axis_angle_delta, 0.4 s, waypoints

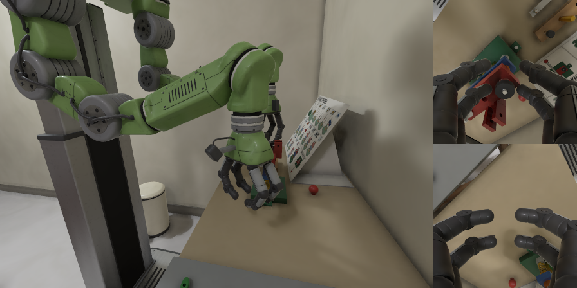R 486 -185 111, 0 0 -100, -80 60 0, 23, tips 18 -19 130, 18 19 131, -18 19 130, -18 -18 130. L 500 119 154, 0 0 -100, 68 74 0, 34, tips 19 25 146, 18 -25 147, -18 -25 147, -18 25 147. Base. Camera 543 -552 345, -30 91 -28, 95 29 -6

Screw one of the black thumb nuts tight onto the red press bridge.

right position: 0.0 0.0 0.0; thumb: 0.0 0.0 0.0; index: 0.0 0.0 0.0; middle: 0.0 0.0 0.0; ring: 0.0 0.0 0.0
left position: -0.4 -0.7 -0.1; rotation: 0.00 0.00 1.00 24.9; gripper: 3.4; thumb: 0.0 0.0 0.0; index: 0.0 0.0 -0.1; middle: 0.0 0.0 0.0; ring: 0.0 0.0 0.0
base: 0.0 0.0 0.0
